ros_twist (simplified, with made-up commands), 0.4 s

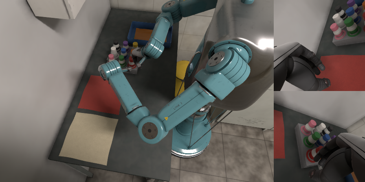R 406 57 152, -2 -2 -100, 83 -55 0, 20, tips 15 29 124, 21 64 125, 4 64 125. L 514 215 153, 1 0 -100, -84 55 -1, 21, tips 15 -29 125, 21 -64 125, 4 -64 125. Base. Camera 169 654 885, 21 -50 -84, -93 -38 0

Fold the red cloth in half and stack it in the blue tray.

right_twist: {linear: {x: 0.000, y: 0.000, z: 0.000}, angular: {x: 0.00, y: 0.00, z: 0.00}}
right_gripper: {position: 0.021}
right_thumb: {thumb_x: 0.000, thumb_y: 0.000, thumb_z: 0.000}
right_index: {index_x: 0.000, index_y: 0.000, index_z: 0.000}
right_middle: {middle_x: 0.000, middle_y: 0.000, middle_z: 0.000}
left_twist: {linear: {x: 0.000, y: 0.000, z: 0.000}, angular: {x: 0.00, y: 0.00, z: 0.00}}
left_gripper: {position: 0.020}
left_thumb: {thumb_x: 0.000, thumb_y: 0.000, thumb_z: 0.000}
left_index: {index_x: 0.000, index_y: 0.000, index_z: 0.000}
left_middle: {middle_x: 0.000, middle_y: 0.000, middle_z: 0.000}
cmd_vel: {linear: {x: -0.037, y: 0.066}, angular: {z: 0.483}}
